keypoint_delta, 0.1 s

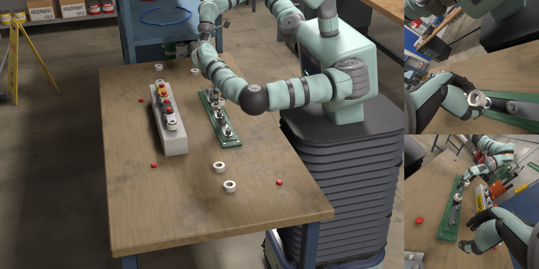R -18 805 1831, 0 100 0, -28 0 -96, 31, tips 13 18 104, 20 61 105, 5 61 105. L 28 843 1572, -8 99 -15, -53 -17 -83, 31, tips 13 -17 104, 20 -61 105, 6 -61 105. Base. Camera 936, -2 53 85, 100 4 0

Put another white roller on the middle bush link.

R500500500498500495501500504t500500500i501500500m500500500 L499507506505503513490498487t501484496i499509498m500506498 B500500500
